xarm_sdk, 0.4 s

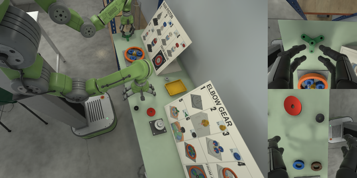R 423 -243 56, 0 0 -100, -99 15 0, 126, tips 19 -91 136, 18 91 136, -18 90 136, -18 -91 136. L 519 301 58, 0 0 -100, 100 -8 0, 35, tips 18 25 147, 18 -25 147, -18 -25 147, -18 25 147. Base. Camera 288 -534 727, 16 44 -88, 95 -32 1
right.set_servo_cartesian([422.7, -243.1, 56.2, 179.9, 0.2, -98.9])
right.set_gripper_position(850)
right.move_thumb(18.6, -90.9, 135.9)
right.move_index(18.4, 90.5, 135.6)
right.move_middle(-18.4, 90.2, 136.0)
right.move_ring(-18.4, -90.8, 135.8)
left.set_servo_cartesian([518.8, 301.2, 58.2, 179.9, 0.0, 85.4])
left.set_gripper_position(234)
left.move_thumb(18.4, 25.4, 146.6)
left.move_index(18.4, -25.3, 146.8)
left.move_middle(-18.4, -25.3, 146.8)
left.move_ring(-18.4, 25.3, 146.8)
base.move(0.0, 0.0, 0.0)

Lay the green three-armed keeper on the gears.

right.set_servo_cartesian([402.4, -269.9, 54.8, 179.5, 0.0, -105.5])
right.move_thumb(18.5, -90.6, 135.3)
right.move_index(18.4, 90.6, 135.6)
right.move_middle(-18.4, 90.9, 136.3)
right.move_ring(-18.4, -90.8, 135.9)
left.set_servo_cartesian([518.9, 301.4, 58.0, 179.9, 0.0, 85.4])
left.set_gripper_position(236)
left.move_thumb(18.4, 26.0, 146.6)
left.move_index(18.4, -25.5, 146.9)
left.move_middle(-18.4, -25.5, 146.9)
left.move_ring(-18.4, 25.5, 146.9)
base.move(0.1, 0.0, 0.0)
